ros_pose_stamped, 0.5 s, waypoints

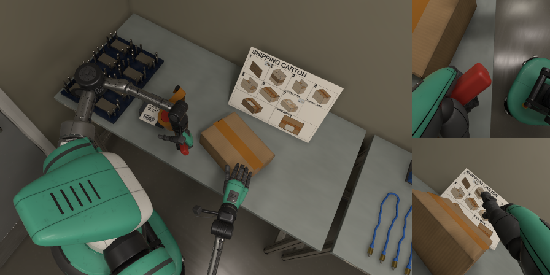R 493 -94 977, 51 34 -79, 65 45 62, 0, tips 55 104 75, 21 110 122, 4 111 125, -13 109 121, -32 102 103. L 371 136 962, -58 10 -81, -68 49 55, 47, tips -27 23 104, 20 -39 64, 5 -39 64, -11 -34 62, -21 -38 63. Base. Camera 133 -267 2122, 30 30 -91, 82 -57 8
right_pose: {position: {x: 0.4926, y: -0.0937, z: 0.9774}, orientation: {x: 0.441, y: 0.836, z: 0.286, w: 0.157}}
right_gripper: {position: 0.0000}
right_thumb: {thumb_x: 0.0551, thumb_y: 0.1038, thumb_z: 0.0748}
right_index: {index_x: 0.0213, index_y: 0.1101, index_z: 0.1225}
right_middle: {middle_x: 0.0041, middle_y: 0.1110, middle_z: 0.1245}
right_ring: {ring_x: -0.0130, ring_y: 0.1095, ring_z: 0.1207}
right_little: {little_x: -0.0321, little_y: 0.1023, little_z: 0.1033}
left_pose: {position: {x: 0.3712, y: 0.1362, z: 0.9619}, orientation: {x: 0.467, y: -0.828, z: -0.196, w: 0.242}}
left_gripper: {position: 0.0469}
left_thumb: {thumb_x: -0.0267, thumb_y: 0.0225, thumb_z: 0.1045}
left_index: {index_x: 0.0203, index_y: -0.0394, index_z: 0.0640}
left_middle: {middle_x: 0.0051, middle_y: -0.0393, middle_z: 0.0644}
left_ring: {ring_x: -0.0105, ring_y: -0.0336, ring_z: 0.0624}
left_little: {little_x: -0.0215, little_y: -0.0379, little_z: 0.0630}
base: {forward: 0.0000, left: 0.0000, turn_left: 0.000}

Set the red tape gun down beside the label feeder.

right_pose: {position: {x: 0.4922, y: -0.0935, z: 0.9774}, orientation: {x: 0.440, y: 0.836, z: 0.286, w: 0.157}}
right_gripper: {position: 0.0001}
right_thumb: {thumb_x: 0.0559, thumb_y: 0.1033, thumb_z: 0.0747}
right_index: {index_x: 0.0217, index_y: 0.1106, index_z: 0.1224}
right_middle: {middle_x: 0.0042, middle_y: 0.1111, middle_z: 0.1244}
right_ring: {ring_x: -0.0130, ring_y: 0.1096, ring_z: 0.1206}
right_little: {little_x: -0.0331, little_y: 0.1047, little_z: 0.1015}
left_pose: {position: {x: 0.3379, y: 0.1424, z: 0.9285}, orientation: {x: 0.383, y: -0.842, z: -0.318, w: 0.207}}
left_gripper: {position: 0.0483}
left_thumb: {thumb_x: -0.0272, thumb_y: 0.0253, thumb_z: 0.1027}
left_index: {index_x: 0.0204, index_y: -0.0408, index_z: 0.0595}
left_middle: {middle_x: 0.0050, middle_y: -0.0410, middle_z: 0.0603}
left_ring: {ring_x: -0.0109, ring_y: -0.0341, ring_z: 0.0608}
left_little: {little_x: -0.0202, little_y: -0.0383, little_z: 0.0606}
base: {forward: 0.0001, left: -0.0001, turn_left: 0.000}
